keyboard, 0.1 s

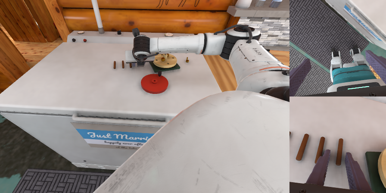R -37 382 613, -11 70 70, 99 1 14, 35. L -256 -12 84, 0 100 0, 71 0 71, 128. Base. Head -45 47. Camera 399, 0 73 68, 100 0 0

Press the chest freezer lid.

R> r1
